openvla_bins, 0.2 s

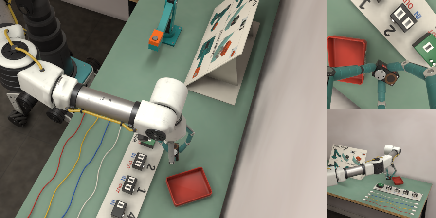R 31 130 1108, 7 53 84, 6 -85 53, 24, tips 0 -17 198, 15 9 199, -17 10 199. Camera 1095, 6 -51 -86

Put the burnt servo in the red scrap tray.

136 156 113 128 138 137 13 128 128 128 127 127 128 128 128 128
